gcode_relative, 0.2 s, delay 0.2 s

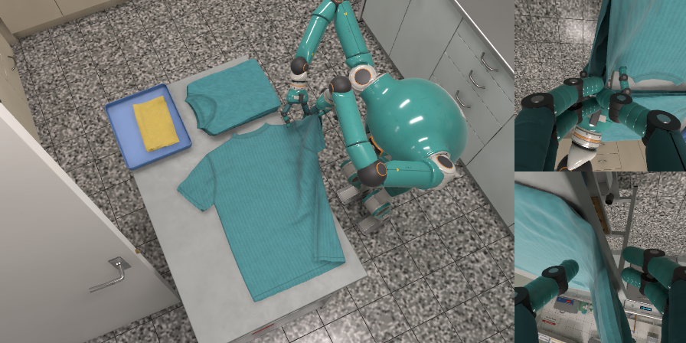R 384 -250 50, 38 59 -72, -93 27 -26, 42, tips 0 -30 145, 12 29 147, -12 29 147. L 343 -173 227, 9 -25 -96, 99 -3 10, 0, tips 0 5 143, 12 -5 145, -12 -6 146. Base. Camera 974 545 1794, -18 -36 -92, -88 47 -1

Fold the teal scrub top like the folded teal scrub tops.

T1 G91 G1 X0.7 Y1.1 Z-0.7 A0.0 B0.0 C0.0 S24.5
T1 M100 (thumb) 0.0 4.1 0.0
T1 M100 (index) 0.0 -4.4 -0.5
T1 M100 (middle) 0.0 -4.4 -0.5
